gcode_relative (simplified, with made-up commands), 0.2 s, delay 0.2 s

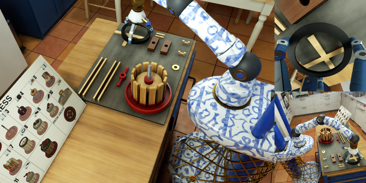R 606 -287 46, 8 0 -100, 86 50 7, 142, tips 0 -89 142, 75 43 143, -72 42 144. Base. Camera 205 748 938, 22 -58 -79, -94 -35 0

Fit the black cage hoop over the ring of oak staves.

G91 G1 X0.0 Y0.0 Z0.0 A0.0 B0.0 C0.0 S142.0
